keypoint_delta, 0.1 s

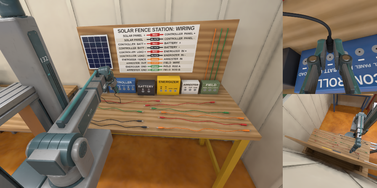R -239 585 968, 17 93 34, -90 1 43, 11. Base. Camera 673, -3 54 84, 100 5 0

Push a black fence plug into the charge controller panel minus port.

R475508523470500516488500498
